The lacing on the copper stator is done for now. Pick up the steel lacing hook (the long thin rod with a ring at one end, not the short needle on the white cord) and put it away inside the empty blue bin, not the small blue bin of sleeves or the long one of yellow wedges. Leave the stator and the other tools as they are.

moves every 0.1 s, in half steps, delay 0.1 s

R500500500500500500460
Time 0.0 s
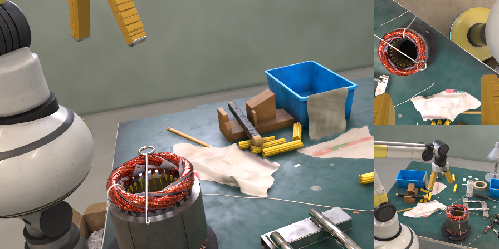C526 R459541427500600500423500564111e374448492

R503508492500494500460
R506520481500486500460
R511534468500478500500
R515544459500470500500
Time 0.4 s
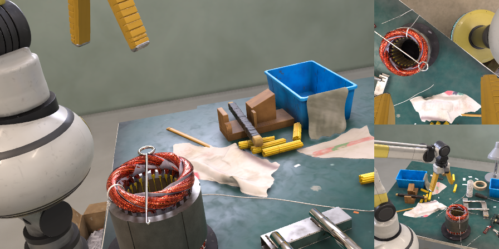C526 R460545423500600500418500557095e378448489

R515550454500466500460
R515552454500464500472
R515556454500464500500
R514556457497464499500
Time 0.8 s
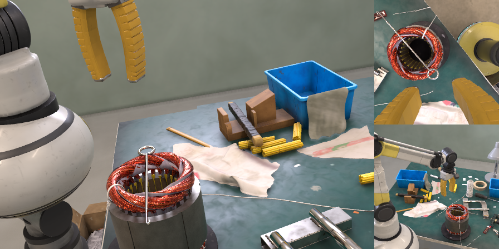C526 R463556414500600501406499534045e389447480

R515556459497466499500
R514556462498466501500
R514560462500464500500
R513560462500464500500
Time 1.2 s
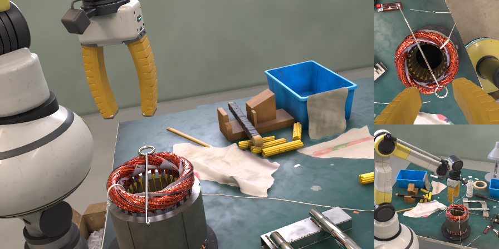C526 R466568405500600501400500510045e400449469

R510552470499470498500
R506540477499476498500
R504524487498486501500
R502510495498494501500
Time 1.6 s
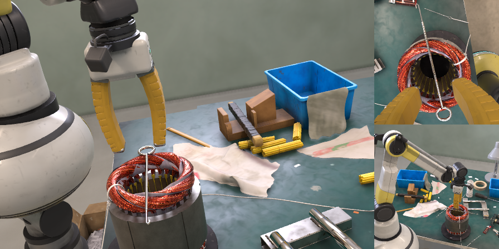C526 R468577400500600500400500492045e406452462

hold
hold
R500504500500500500481
R501524502
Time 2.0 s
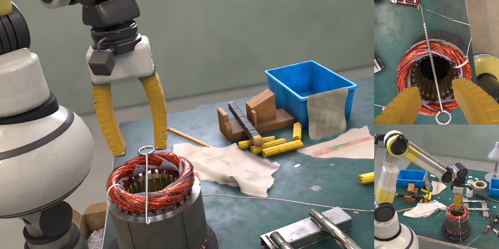C526 R468578400500600500400500491045e406452462

R501546502
R501554502
R501546502
R499534503
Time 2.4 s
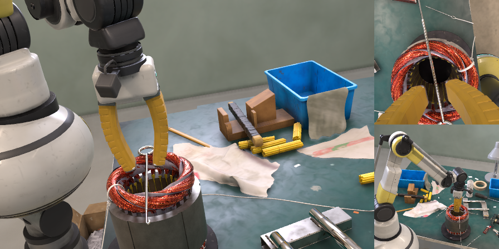C526 R468587401500600500400500491027e412455457

R500524500
R500514500
hold
hold
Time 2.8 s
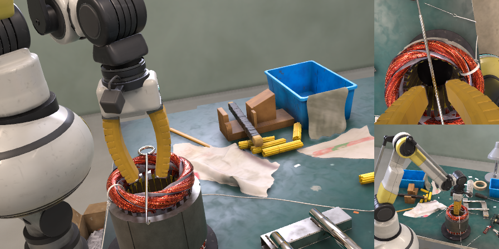C526 R468591401500600500400500491027e414456455

R500500500500500500473
hold
hold
hold
hold
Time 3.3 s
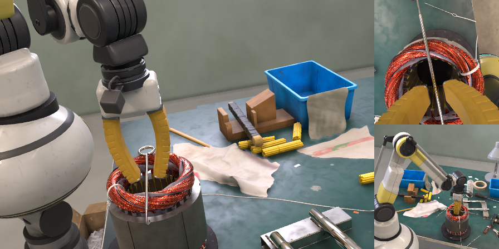C526 R468591401500600500400500491002e414456455

hold
hold
hold
R500484500
R500466500
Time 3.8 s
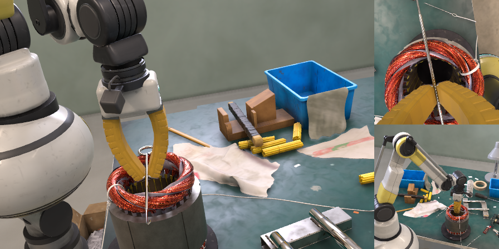C526 R468591401500600500400500491002e414456455

R498452501
R500450500
R500466500
R500488500
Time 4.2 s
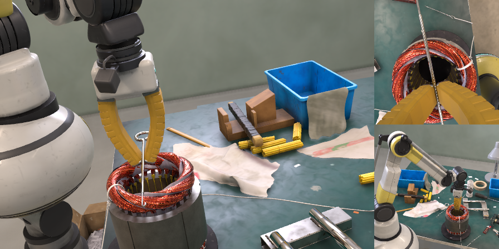C526 R468581401500600500400500491002e408453460

hold
hold
R515498521500502500500
R534494546500504500500
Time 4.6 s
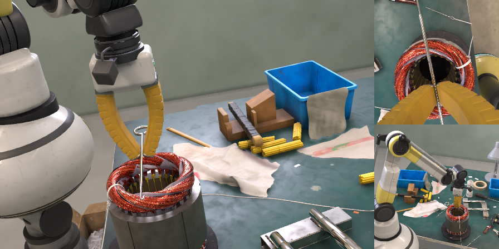C526 R468580401500600500400500491002e408453461

R552492572500506500500
R562492588502506499500
R564494593502506499500
R566496592502506499500
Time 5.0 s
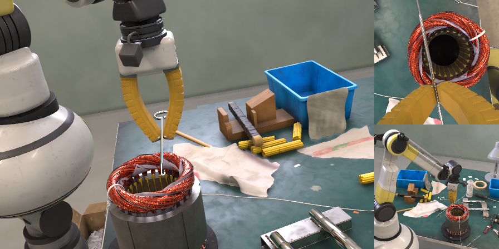C526 R477579414500600499400499495002e409452465

R567498594502506499500
R567500594502506499500
R568502596502508499500
R567502594504508498500
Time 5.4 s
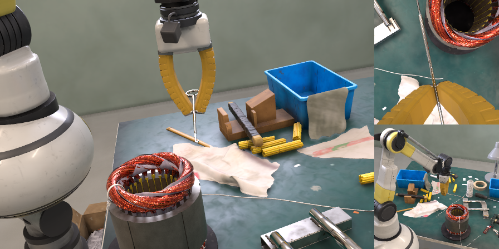C526 R492579436499600499400499500002e415453471

R566502592504506498500
R569504593501506497500
R569506593501506497500
R567506594502508499500
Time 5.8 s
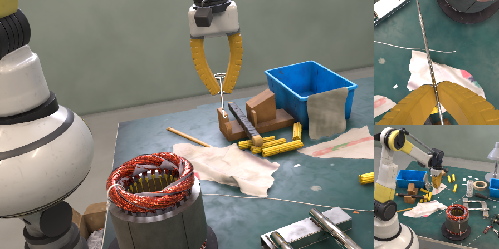C526 R504579452499600499400499504002e420454474

R567506594504508498500
R566508592504506498500
R567510594502506499500
R567510594502506499500
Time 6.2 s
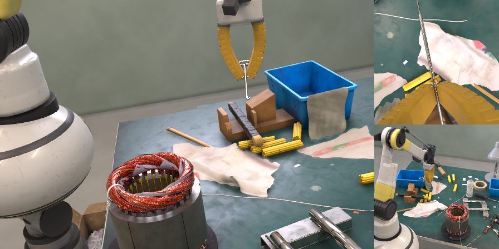C526 R518580472500600500400500509002e429458479

R569510593502508499500
R567512594502506499500
R567516594501506497500
R566518592501506497500
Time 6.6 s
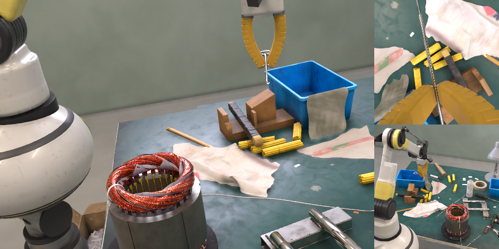C526 R532583491499600499401499514002e439464486

R568518591502508499500
R568522591502508499500
R568526591501506497500
R564528589501506497500
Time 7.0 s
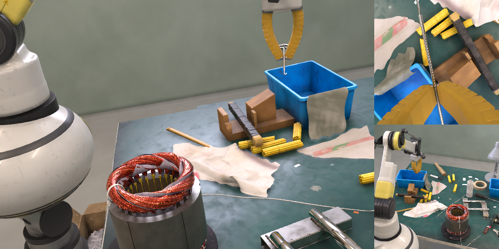C526 R547587513499600499402499519002e453477496

R564534587502506499500
R562540583504506498500
R548540565503506496500
R531532545
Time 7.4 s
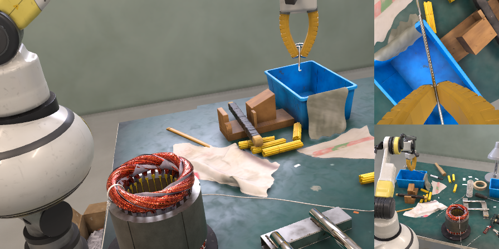C526 R558593528499600499403499523002e461489503

R516520523501502497500
R506508508
hold
hold
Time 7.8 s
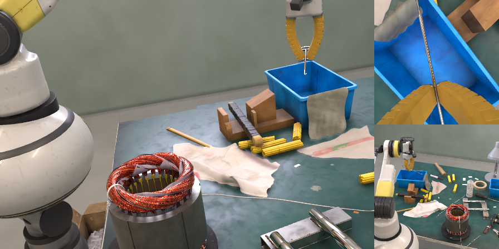C526 R563598535500600500403500525002e464495506

hold
R503524505
R504552512
R504578512
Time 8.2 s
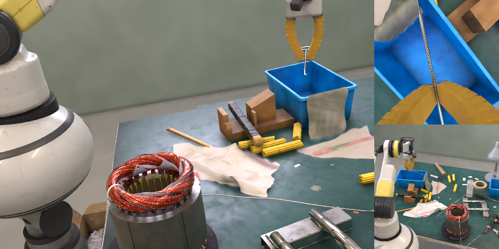C526 R563599535500600500403500525002e464496506

R501590506
R501596502
R500596500
R500578500
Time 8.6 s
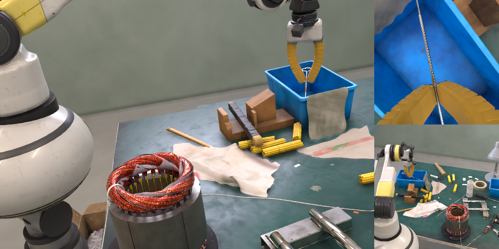C526 R563617537500600500403500525002e469507508

R499558498
R500536500
R500524500
R500512500
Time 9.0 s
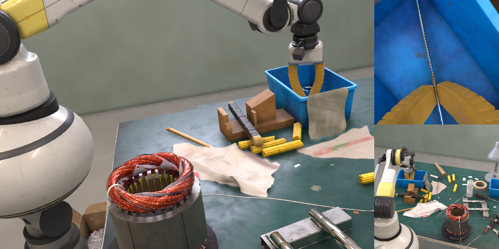C526 R563630536500600500403500525002e472515509

hold
hold
hold
R500500500500500500524
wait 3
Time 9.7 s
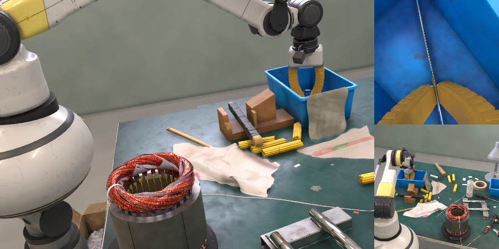C526 R563632536500600500403500525002e472516509

hold
hold
hold
hold
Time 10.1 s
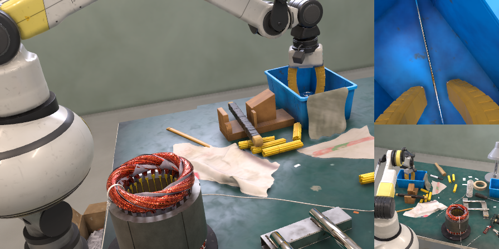C526 R563632536500600500403500525030e472516509

R500490500
R500468500
R500440500
R500418500
